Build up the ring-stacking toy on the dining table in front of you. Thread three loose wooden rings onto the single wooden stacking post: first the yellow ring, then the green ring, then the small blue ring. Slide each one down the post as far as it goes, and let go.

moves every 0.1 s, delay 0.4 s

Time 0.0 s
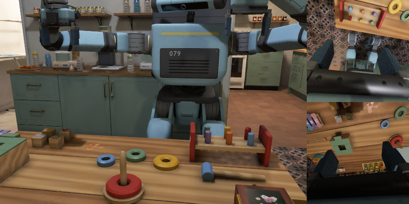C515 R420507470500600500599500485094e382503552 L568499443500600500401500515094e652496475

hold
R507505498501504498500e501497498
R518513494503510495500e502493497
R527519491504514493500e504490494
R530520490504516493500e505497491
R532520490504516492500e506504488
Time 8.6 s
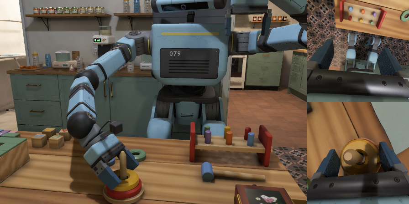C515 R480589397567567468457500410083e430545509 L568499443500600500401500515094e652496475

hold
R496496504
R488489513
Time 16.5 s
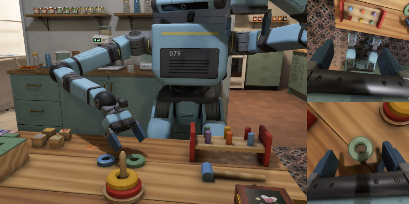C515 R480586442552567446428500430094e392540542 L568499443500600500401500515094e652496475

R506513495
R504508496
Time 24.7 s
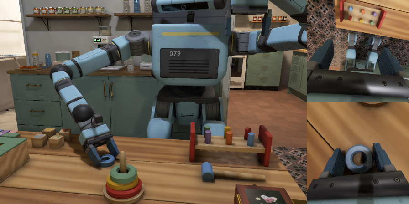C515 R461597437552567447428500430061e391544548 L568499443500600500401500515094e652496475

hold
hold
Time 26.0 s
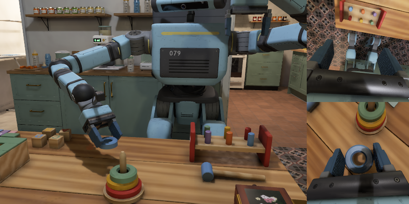C515 R467573425552567447428500430061e396535535 L568499443500600500401500515094e652496475

R518495462
R514499469
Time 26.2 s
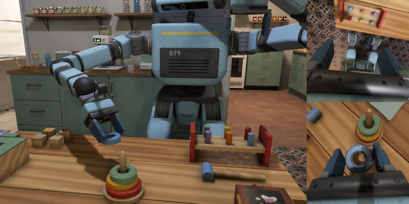C515 R470569419552567447429500430061e398534532 L567499443500600500401500515094e652496475

R508501478
R503501489
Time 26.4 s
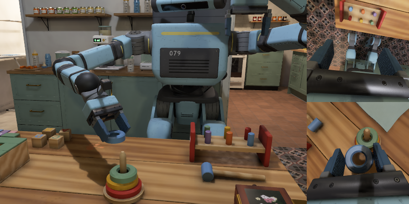C515 R475564409552567447429500430061e408533521 L568499443500600500401500515094e652496475

hold
hold
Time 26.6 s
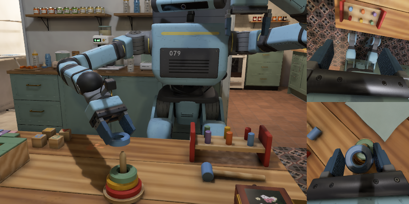C515 R479563400552567447429500430061e415533515 L568499443500600500401500515094e652496475

hold
R500507500
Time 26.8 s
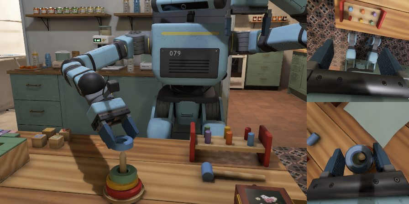C515 R480564396552567447428500430061e417533513 L568499443500600500401500515094e652496475

R500514500
R500518500
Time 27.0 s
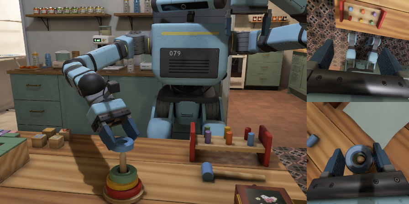C515 R480564396552567447428500430061e417533513 L568499443500600500401500515094e652496475

R499519500
R499523501
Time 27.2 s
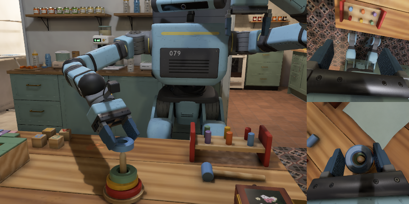C515 R480565396552567447428500430061e418534513 L568499443500600500401500515094e652496475

R499525500
R499521499
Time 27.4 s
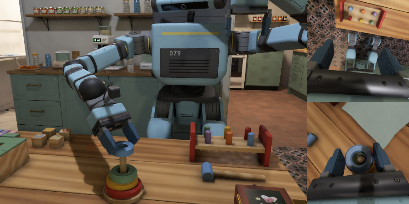C515 R480569396552567447428500430061e418536513 L567499443500600500401500515094e652496475

R500515500
R500507500
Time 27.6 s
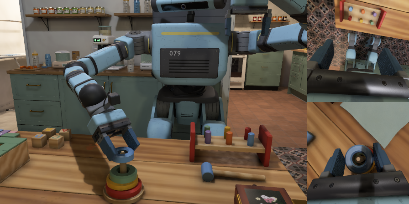C515 R480574396552567447428500430061e419538514 L568499443500600500401500515094e652496475

hold
R500503500
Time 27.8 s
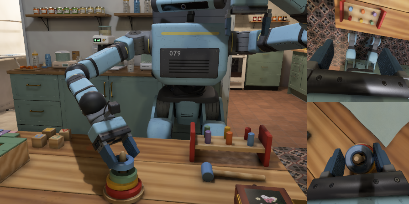C515 R480579396552567447428500430061e420541514 L567499443500600500401500515094e652496475

hold
R500503500500500500514
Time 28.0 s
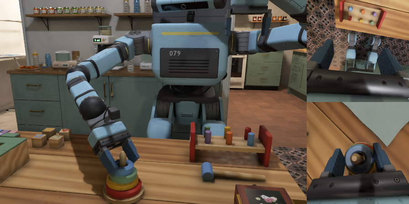C515 R480580396552567447428500430061e420541514 L568499443500600500401500515094e652496475

hold
hold
hold
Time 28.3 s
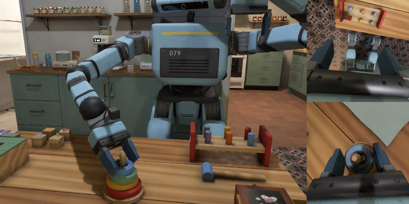C515 R480580396552567447428500430061e420541514 L568499443500600500401500515094e652496475

R500497501500500501519
R494489506
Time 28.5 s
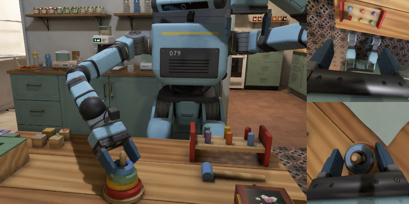C515 R480581396552567447428500430075e420542514 L568499443500600500401500515094e652496475

R488480513
R482469519
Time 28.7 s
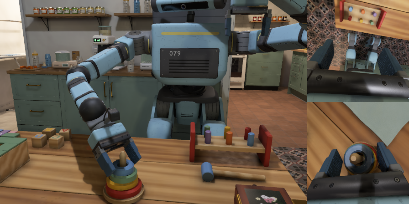C515 R480581396552567447428500430075e420542514 L568499443500600500401500515094e652496475

R481462521
R480460521
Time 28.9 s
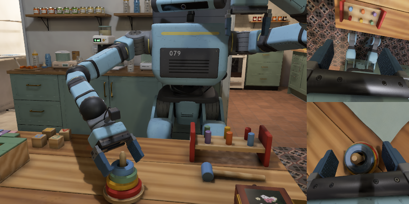C515 R479579397551567447428500430094e419540515 L568499443500600500401500515094e652496475

R481461520
R482465516e480482514
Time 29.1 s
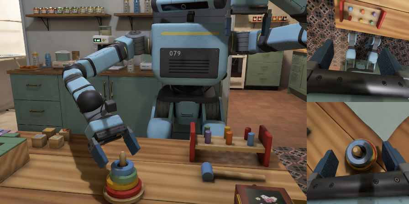C515 R475572401551567447428499430094e413537518 L567499443500600500401500515094e652496475

R486473511e485485511
R492485506
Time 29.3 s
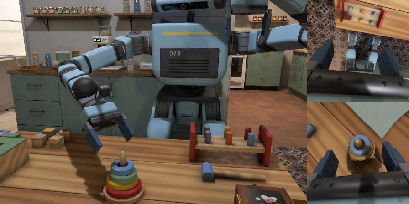C515 R471564406551567446428499431094e407533522 L568499443500600500401500515094e652496475

hold
hold
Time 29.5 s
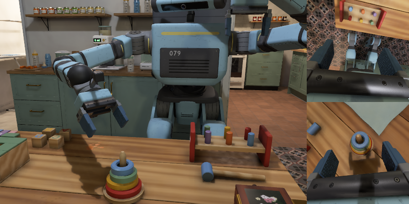C515 R467556410551567446428499431094e402530526 L567499443500600500401500515094e652496475

hold
hold
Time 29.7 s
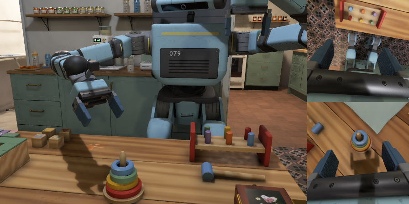C515 R465552411551567446428499431094e400528527 L568499443500600500401500515094e652496475

hold
hold
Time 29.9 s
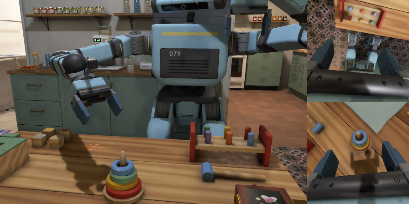C515 R465552412551567447428500430094e400527527 L567499443500600500401500515094e652496475

hold
hold
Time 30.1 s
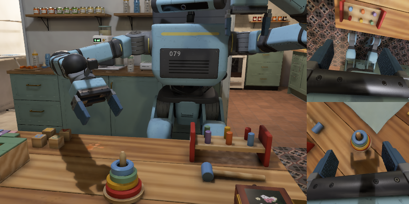C515 R465552412551567447428500430094e400527527 L567499443500600500401500515094e652496475

hold
hold
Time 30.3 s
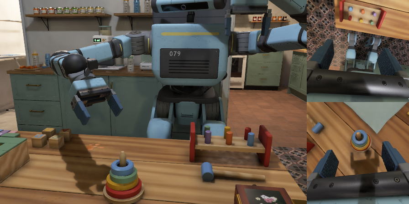C515 R465552412551567447428500430094e400528527 L567499443500600500401500515094e652496475

hold
hold
